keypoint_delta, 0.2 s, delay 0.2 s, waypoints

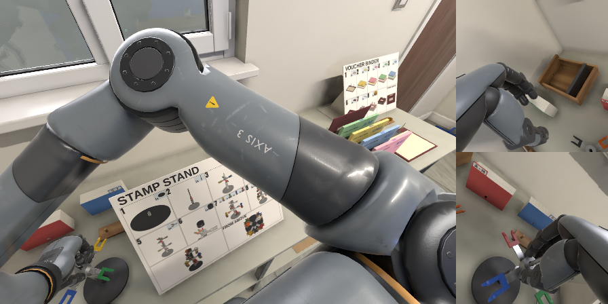R -331 486 111, 2 100 3, -39 -2 92, 16, tips 17 30 124, 25 62 125, 6 63 123, -14 42 56. L -576 345 73, 0 100 0, 100 0 -1, 47, tips 17 -15 123, 26 -78 125, 6 -79 125, -13 -40 67. Base. Camera 621, 0 72 70, 100 0 0

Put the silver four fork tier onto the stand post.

R501504500492500513503501487t503521493i499485495m500494498r500500501 L500500500505500499496500499t500500500i500499500m500500500r500500500 B500500500
